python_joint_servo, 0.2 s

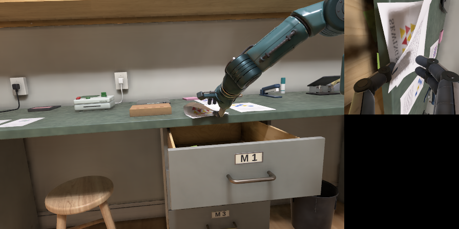R joints 49 -119 86 42 -76 51 115, 491 328 212, 83 10 -54, 54 7 84, 25, tips 0 -13 122, 10 26 123, -10 26 123. Torso joints 656. Camera -228 532 336, 98 -8 -18, -9 -99 -5
arm.servo_j([0.862, -2.081, 1.502, 0.732, -1.321, 0.883, 2.001])
arm.gripper.move(0.025)
arm.move_thumb(0.000, -0.013, 0.122)
arm.move_index(0.010, 0.026, 0.123)
arm.move_middle(-0.010, 0.026, 0.123)
torso.move(0.656)

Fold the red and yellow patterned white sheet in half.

arm.servo_j([0.831, -2.034, 1.508, 0.716, -1.321, 0.873, 1.986])
